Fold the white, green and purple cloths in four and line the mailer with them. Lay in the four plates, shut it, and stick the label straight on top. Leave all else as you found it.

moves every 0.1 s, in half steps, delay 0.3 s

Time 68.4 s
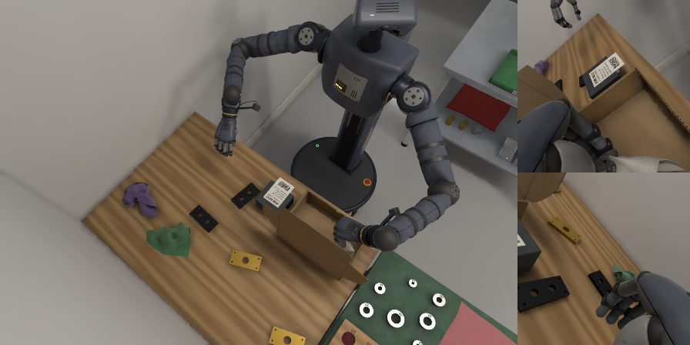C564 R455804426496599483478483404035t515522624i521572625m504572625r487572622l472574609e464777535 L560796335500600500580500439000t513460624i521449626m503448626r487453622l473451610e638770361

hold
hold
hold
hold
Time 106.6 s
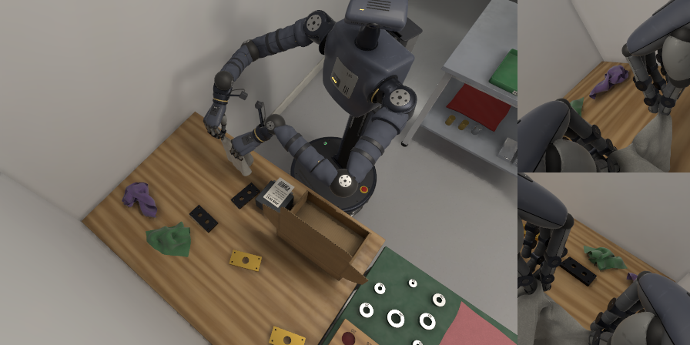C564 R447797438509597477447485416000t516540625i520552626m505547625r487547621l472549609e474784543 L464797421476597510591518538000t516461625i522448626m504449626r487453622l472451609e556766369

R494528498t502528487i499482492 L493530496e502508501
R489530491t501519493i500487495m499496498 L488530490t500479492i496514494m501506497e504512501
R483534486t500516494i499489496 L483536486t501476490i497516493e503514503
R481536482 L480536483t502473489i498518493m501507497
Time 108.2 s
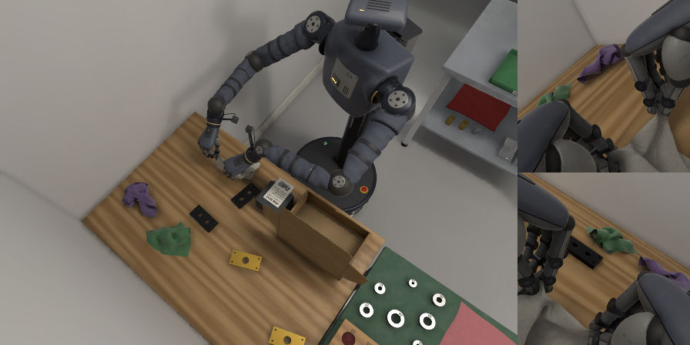C564 R434826427510597476448485416000t517539625i522551626m504546625r487547621l472549609e477792529 L451825410477597511591517538000t517460625i523448626m504450626r487453622l472451609e555776374

R477530478 L478532479
R475530477 L478532476t500481493i497514495m501505498
R475528477 L478530476t501478492i497516494m501507497
R477528481 L480526478t501476490i497517493
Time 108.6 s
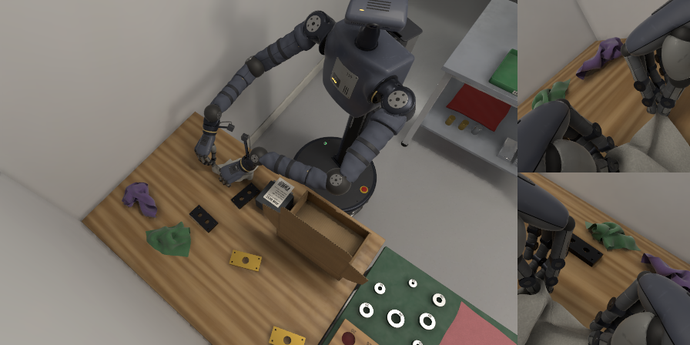C564 R430832422511597476448485416000t517539625i521552626m504546625r487547621l472549609e478793521 L447832406477597511591518538000t516459625i523447626m504450626r487453622l472451609e553778377

R483520486 L484518484t502472488i496518493m500508496
R489510491 L491510489t502470486i495519492m500509495
Lt502468484m501510494
Lt502475490i495515494m501508496
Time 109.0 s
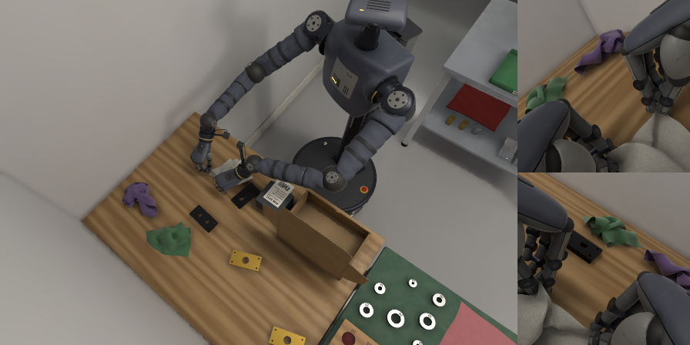C564 R425839418511597476448485416000t517539625i521552626m504546625r487547621l472549609e478792513 L442838401477597511591517538000t517460625i526449626m505449626r487453622l472451609e550780380

R499500502t500520493i499487495m501496498 L501500498t503474489i498517493
Rt501522491i499485494m501495497 Lt504471487i498519492m500509495
Rt501525489i498484493m501494497 Lt504468485i496520491m501510495
Rt499517493i497488495m501496498 Lt503471487i494516493m501509495
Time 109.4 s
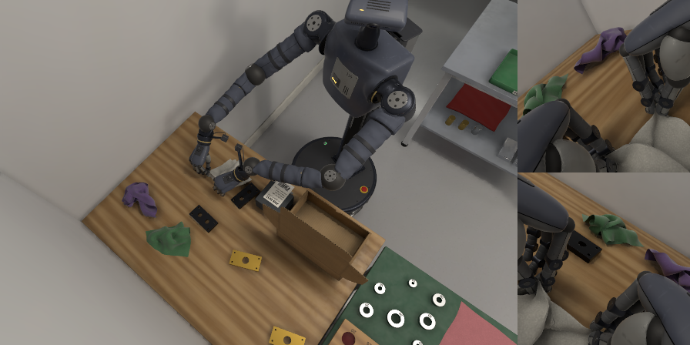C564 R424839417510597476448485416000t517539625i521552626m504546625r487547621l472549609e478792512 L441839400477597511591518538000t514460625i521448626m504449626r487453622l472451609e550780381

Rt498513495i497491497m500500499r500502501l500502501 Lt502476489i495513494m501506496r500498500l500498500
Rt498500498i499502499m500510500r499511501l498509501 Lt501493496i497501499m501495499r499489501l499492501
Rt498488500i500513500m500522503r499517501l499520501 Lt500511499i498487500m501489499r499480500l500481500
Rt498484500i499516499m500517501r500517500l500516500 Lt501517500i499484500m500484500r500484500l501480500
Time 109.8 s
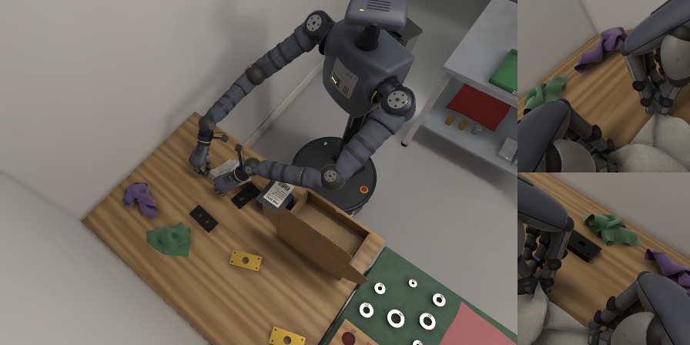C564 R424840417510597476448485416000t517540625i522552626m504546625r487547621l472549609e478792512 L441839400477597511591518538000t515460625i525449626m503449626r487453622l472451609e550780381

R502498501t499485500i499514499m500513499r501511499l501509499 Lt500519501i499481500m500486500r501491499l501487499
Rt500493500r501507499l502506499 Lt500510500i499492499m500492500r501494500
Rt500498500i500502500 Lt500503500i500499499
R501500498m500501500 Ll500499500
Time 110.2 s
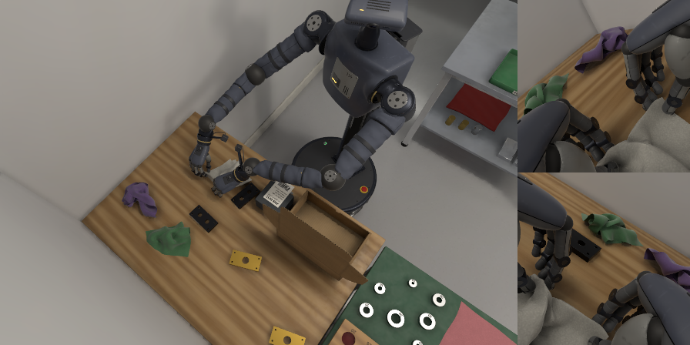C564 R424840417510597476448485416022t515528625i521566626m504565626r487565622l471567610e478792512 L441840400477597510591518538021t515471624i521434626m504435625r487435622l472431610e550780381

L500498500t500499500
hold
R502496501 L500496500
L502496501
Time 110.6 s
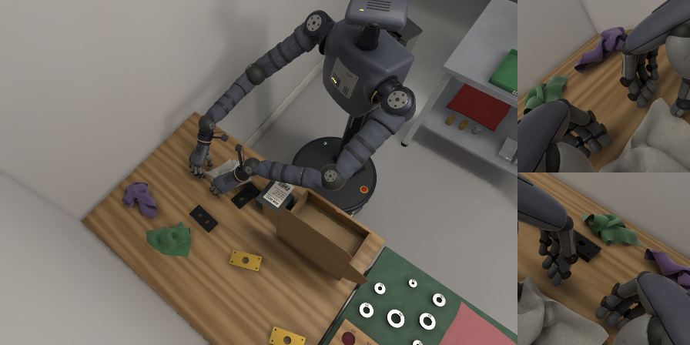C564 R424839417510597476448485416031t515524624i521570625m504570625r488570621l473572609e478792512 L441839400477597510591518538031t515476624i521430625m504430625r488430622l472428609e550780381

hold
hold
hold
hold
